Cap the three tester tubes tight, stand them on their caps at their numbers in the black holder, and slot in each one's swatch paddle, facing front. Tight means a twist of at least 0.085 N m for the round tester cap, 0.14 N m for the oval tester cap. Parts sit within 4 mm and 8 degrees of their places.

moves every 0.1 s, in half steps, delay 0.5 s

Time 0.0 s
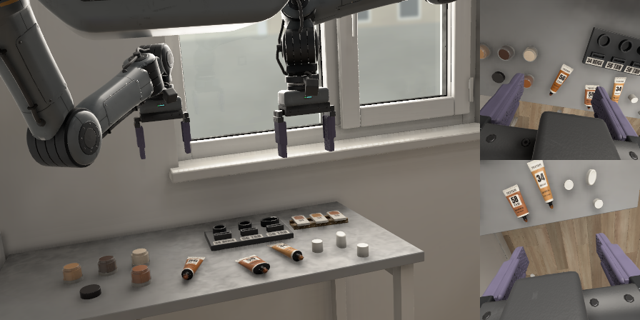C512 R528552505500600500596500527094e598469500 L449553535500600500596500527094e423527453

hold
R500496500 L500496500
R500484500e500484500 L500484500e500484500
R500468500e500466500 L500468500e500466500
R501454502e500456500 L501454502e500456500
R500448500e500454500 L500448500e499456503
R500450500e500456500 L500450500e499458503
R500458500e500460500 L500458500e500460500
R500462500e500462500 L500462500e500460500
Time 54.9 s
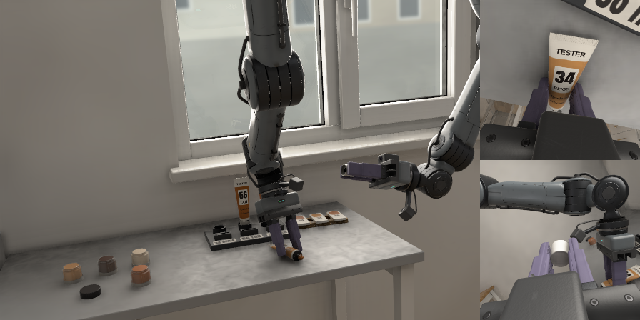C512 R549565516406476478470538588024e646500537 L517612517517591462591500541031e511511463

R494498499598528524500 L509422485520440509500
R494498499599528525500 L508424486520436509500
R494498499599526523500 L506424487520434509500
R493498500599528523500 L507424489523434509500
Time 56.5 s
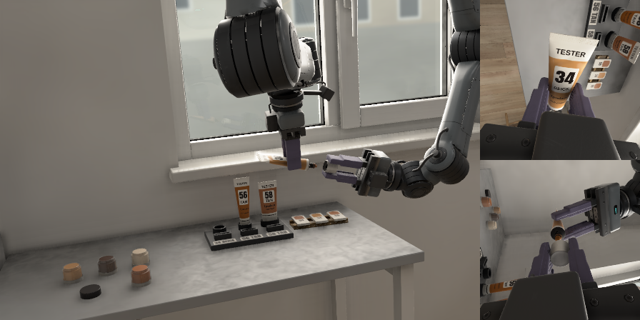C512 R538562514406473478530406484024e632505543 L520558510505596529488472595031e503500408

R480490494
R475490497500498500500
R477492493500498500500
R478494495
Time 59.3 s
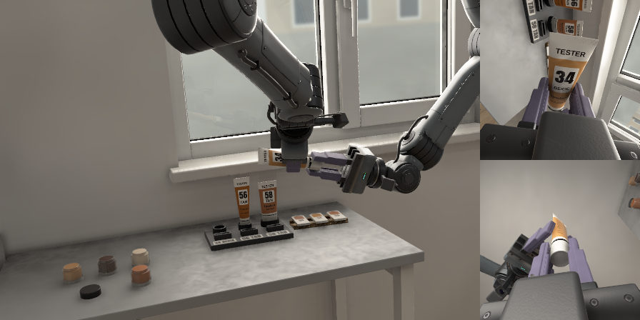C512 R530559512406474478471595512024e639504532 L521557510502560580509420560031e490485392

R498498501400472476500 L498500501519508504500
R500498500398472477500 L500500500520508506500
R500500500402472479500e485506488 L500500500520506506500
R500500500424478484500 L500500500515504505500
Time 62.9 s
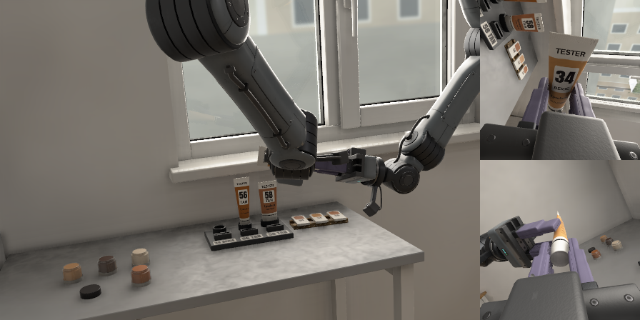C512 R530559512406474477469533589025e639504536 L521557511508523597522405520031e488487394

R498500501402472476500 L500500500
R498500501392470476500
R499500498391470474500
R499498498391470474500
R499498498390470475500
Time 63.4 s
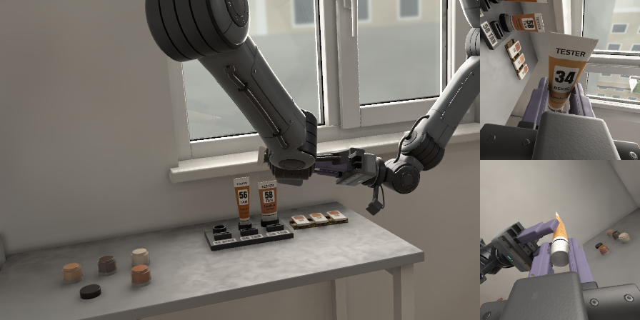C512 R530559512406474477466551579025e639504535 L521557511508523597522405520031e488487394

R498500501391470477500
R497500499392470476500
R498500501391470474500
R500500500391470474500
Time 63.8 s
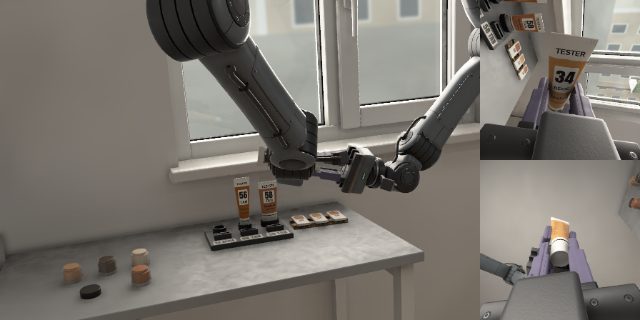C512 R530559512406474477471595511025e639504531 L521557511508522597522405520031e488487394

R499500498392470476500e487506482
R497500499395470476500
R498498501412474480500
R500498500434482485500
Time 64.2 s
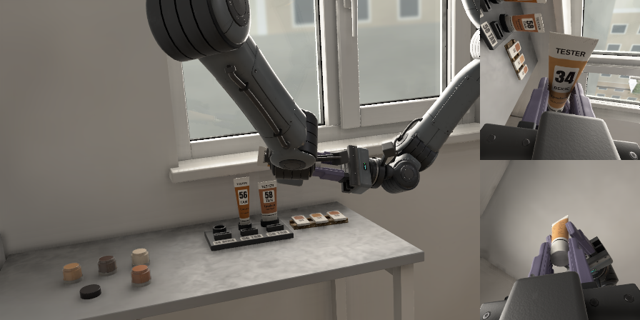C512 R530559512406474478496573432025e636506525 L521557511508522597522405520031e488487394

R500500500463490490500
hold
R498500501497500499500
hold
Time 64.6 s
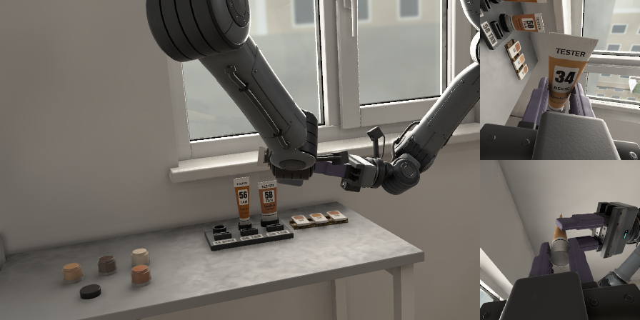C512 R530559512406474478524498403025e633507521 L521557510508523597522405520031e488487394

R499500498500500500518
hold
L500500500501500502500
hold
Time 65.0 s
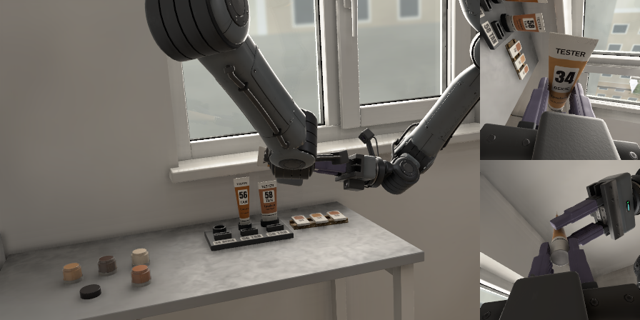C512 R530559512406474477530467411025e631507519 L521557511508523597522405521031e488487394

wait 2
R504502502
R523506507 L489496497
R542514514503500498496 L476494496
R540528527522504486500 L465500501497504507500
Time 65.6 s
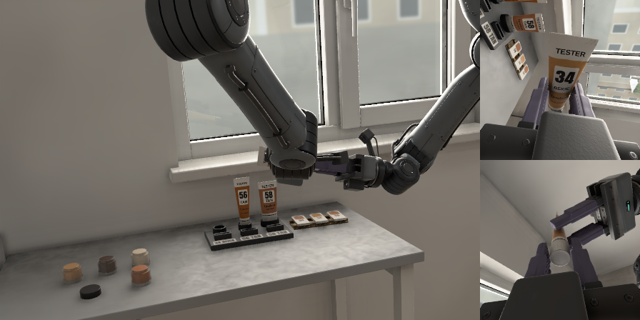C512 R530559512406474478530467411039e631507519 L521557510508523597522405521031e488487394

R527538540542506473500 L461508510495506515500
R508544550559504463506 L459522521490512525500
R490546556570500458500 L459534533485516536500
R481544559574494456500 L455540538483518541500e457512537
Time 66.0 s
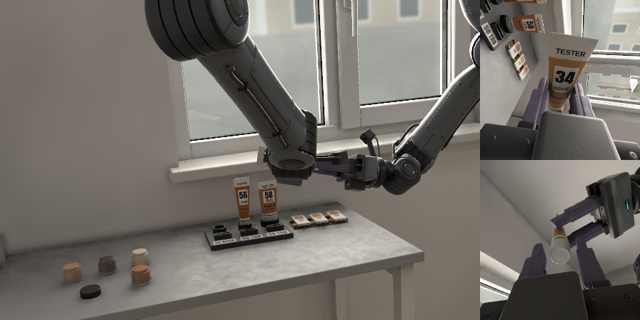C512 R532559512406474478530467411043e632507519 L520557510508523597523405521031e488487394

R481544557573486454500 L455540538483518541500
R486544556570480454500 L452542537483518541500
R487542555567474453500 L455542538482518542500
R487542555562468452500 L455540538482518542500
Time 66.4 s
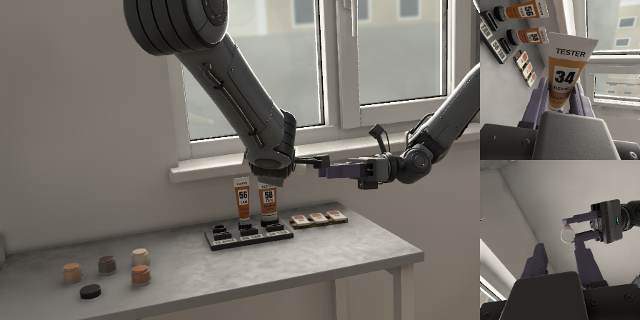C512 R538567520403498476524490404039e642503517 L512559512510528595534409523031e481486395

R490542556559462451500 L455540538483518541500
R491540557556456450500 L452540537483520541500
R493540556551452449500 L452540537481520541500
R493538556542448447500 L454538536482518539500
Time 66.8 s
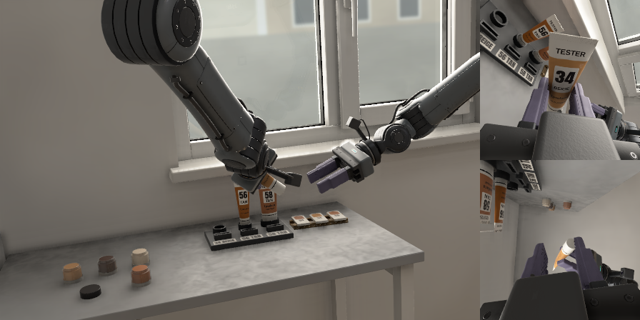C512 R533577533412542478537533413039e646501519 L502568520511543589564428527031e473489403

R495536555537444446500 L456536535484516538500
R496536557531442445500 L463530528487514532500
R495538553522444446500 L471524521490510525500
R495538536513460461500 L480516513492506517500
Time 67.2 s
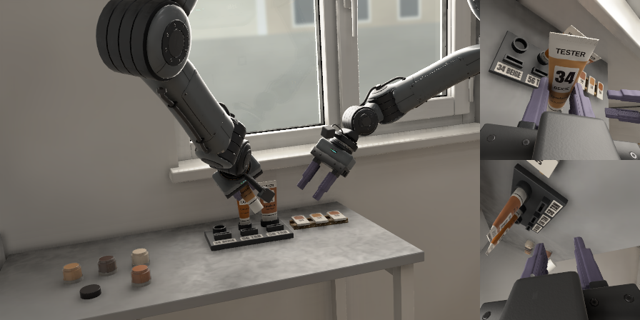C512 R531586545440578485573546449039e640504531 L492577529508558581586455523031e468493413

R499538517506480480500 L489510509495504510500
R505532504502492492500 L496508505497504507500
R502518499 L498504504499502506500
L497502502
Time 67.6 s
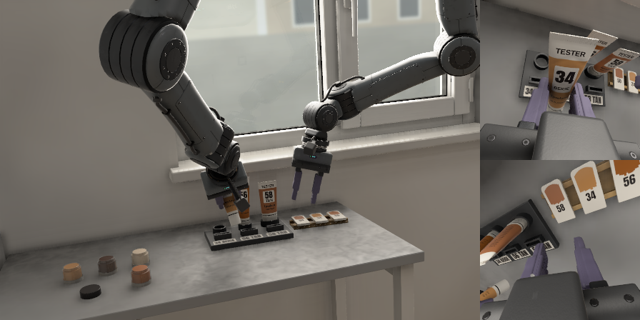C512 R530594558480598495598520497039e620507547 L482585536500568573598484515031e466496423

L498500501500500500500
hold
hold
R499514498e491496508 L496500519517500504500
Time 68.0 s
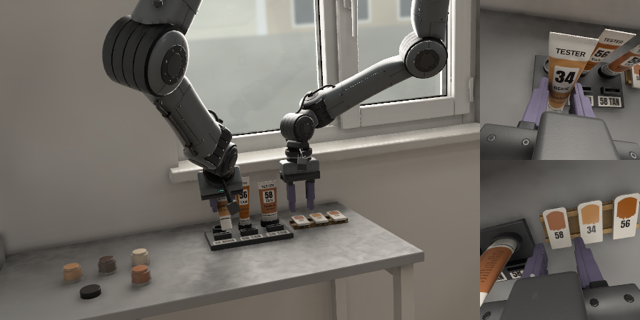C512 R529602563499600500598501518039e605507553 L479588538496571570599494512031e466498427

R499526498 L491500541533500508500
R500526500 L488500552540498508500
R499522498 L486500553543498508500
R499520498 L487502546539498509500
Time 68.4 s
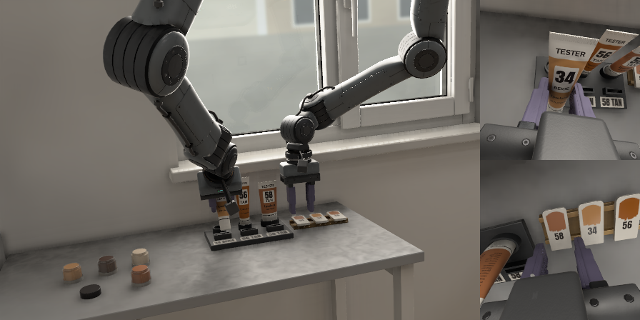C512 R529603563499600500598501518039e605507553 L479588539495571570599496511031e466498427

R500518500 L490506537530498507500
R500510500 L495510522518498505500
R500502500500500500461 L498516508
L500520500501500502500
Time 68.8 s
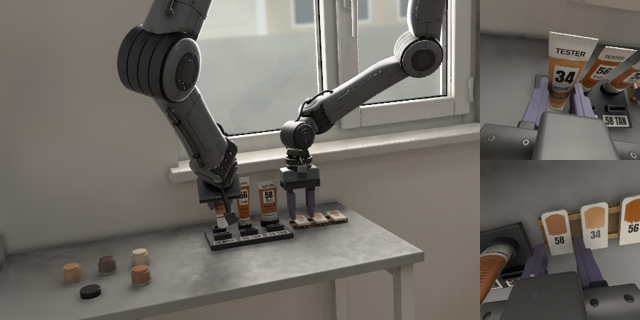C512 R529607563499600500598501518039e603506554 L477588546492556583599497511031e471501431

L500520500
L500522500
L500520500
hold
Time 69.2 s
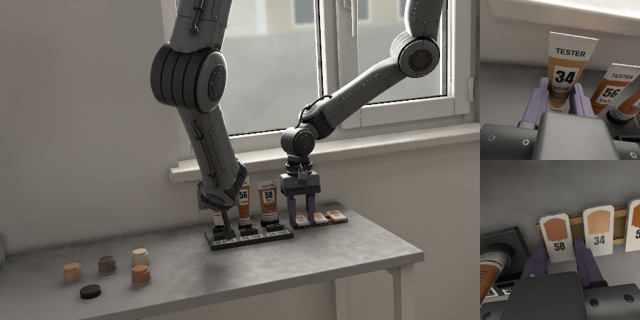C512 R529611563499600500598501518039e601506554 L475589554489535593599500512031e479507440

hold
hold
L500502500
hold
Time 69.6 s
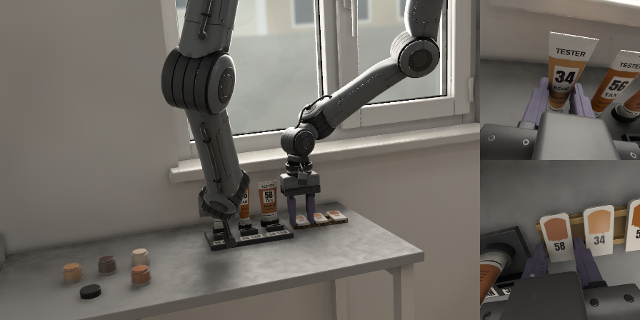C512 R529611563499600500598501518034e601506554 L475594554488534593599501512031e482508444

hold
hold
hold
hold
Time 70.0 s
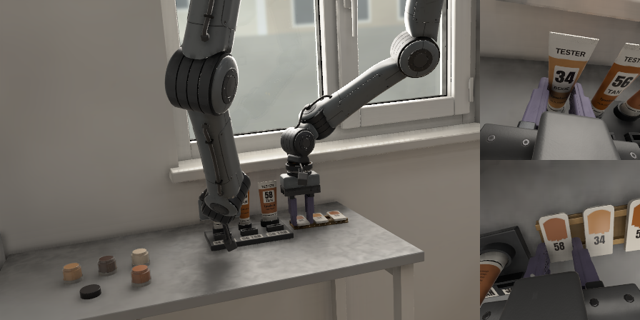C512 R529611563499600500598501518033e601506554 L474595554488534593599501512031e483508445

R499502498
hold
hold
L500500500500500500514
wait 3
R499498498 L500498496
R499488498 L501492478
R499474498 L505486459499498498500e482490457
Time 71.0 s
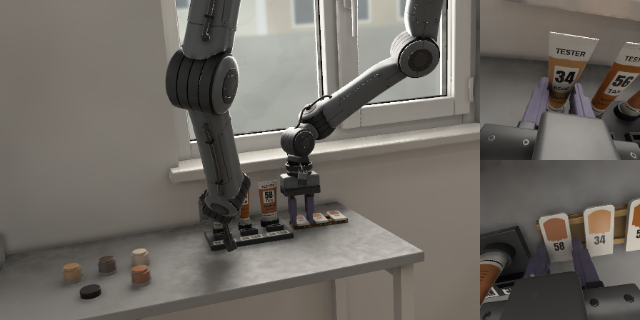C512 R529611563499600500598501518033e601506554 L475595555488534593599501512031e483508445

R499460491502492506500 L514478447495492492500
R497452483501482513500 L521470444488484484505
R496458472502468522500 L531468455477472474500
R492468460506456532500 L537468469469462465500
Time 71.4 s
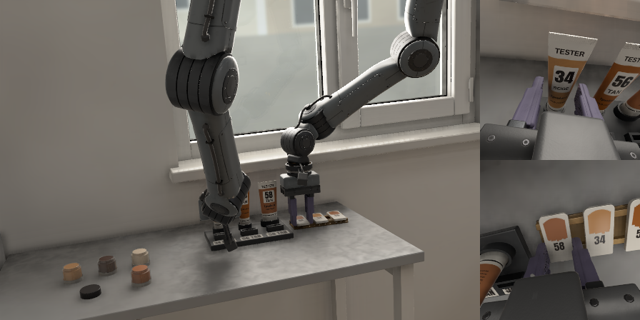C512 R529611563499600500598501518033e601506554 L475595554488534593599501512045e483508445

R491474456509452537500 L544466479467458462500
R490478454512452537500 L545468481467458462497
R490480454515454538500 L544468479466458460500
R489480457519454538500 L543468478466458460500e540510500
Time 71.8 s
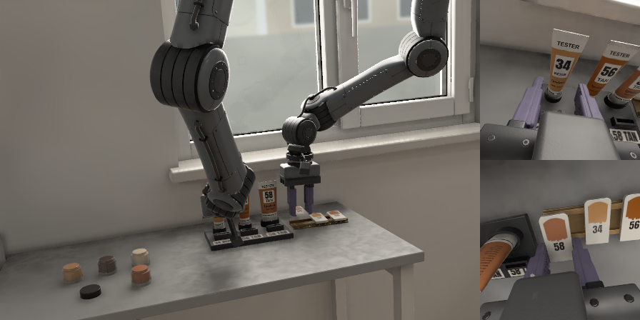C512 R528602561494600501597505524033e607506554 L477590544485540590598496518045e480505432

R489480457522456538500 L547468480467458462500
R489478457525458539500 L547468480465458463500
R493478455529460538500e520492502 L548466479464458461500
R491478456533462538500e512498497 L551464480466458460500
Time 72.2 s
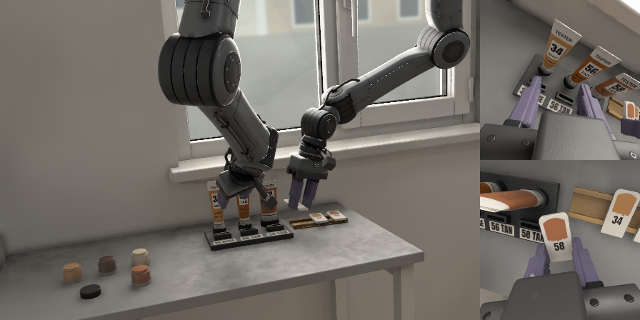C512 R526596551469595500579525556033e621502560 L486583538475566571584478550050e486504422

R489476457535466537500 L551464480466458460500
R492478458535468537500 L553464479464458461500
R494480461532474532500 L554466480464460461500
R495484470528480525500 L550474485468462464500
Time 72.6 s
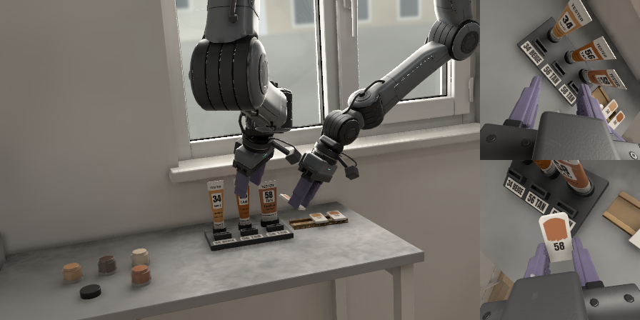C512 R524592541444583499546532583033e629499563 L496576533480588544556474579050e496507423

R496488479519486519500 L536498489478474476500
R499492484512492511500 L521520496489488490500
R500496488507496507500 L509522499
R498498494506498506500 L503514501
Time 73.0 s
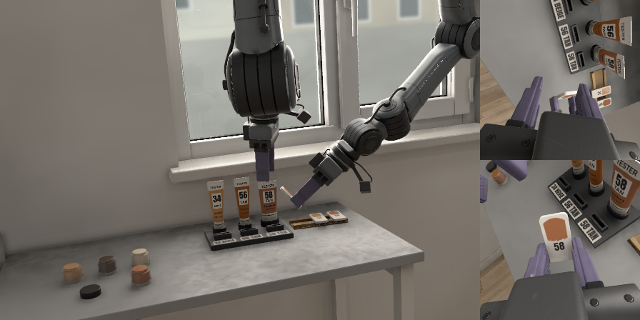C512 R522587531423563499514518597033e631499561 L508567528499599515521485597047e506510432

R499498498504498502500 L500508500500500500500
L500502500
hold
hold
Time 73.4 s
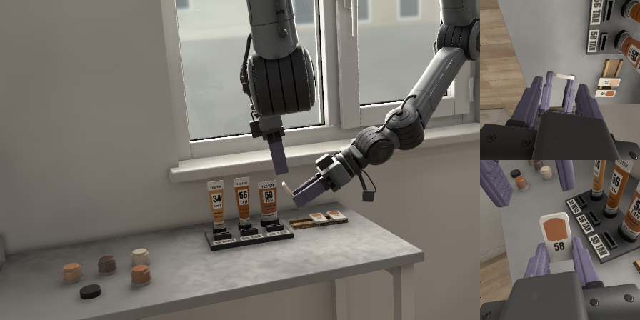C512 R522584526414551499501503600033e631501558 L516566525516599501500499600047e513511438

hold
hold
L504520500
L507538500501502502500
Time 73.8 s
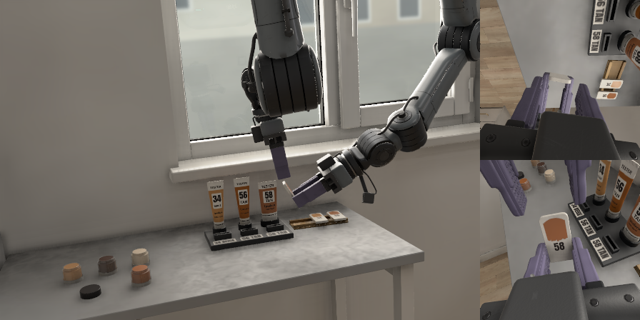C512 R522583525413549499499500600033e631501557 L516568525517599500499500600047e515510439

L510542501
L507534500500500500460
L503524501500500500460
L500516500501500502460
L500508500501500502460
